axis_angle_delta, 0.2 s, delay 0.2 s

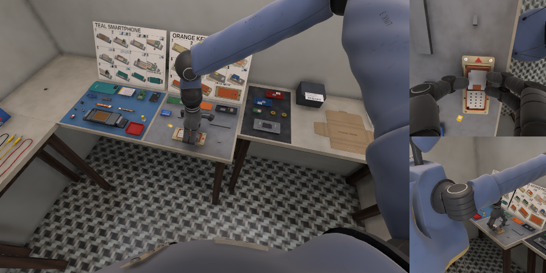R 638 9 830, 0 1 -100, -95 32 0, 30, tips 0 -28 159, 15 25 160, -15 25 160. Base. Head -4 54. Camera 130 -8 1532, 58 -3 -81, -6 -100 0

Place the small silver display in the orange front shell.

position: 0.0 0.0 0.0; gripper: 3.4; thumb: 0.0 -0.1 0.0; index: 0.0 0.3 0.0; middle: 0.0 0.3 0.0
base: 0.0 0.0 0.0
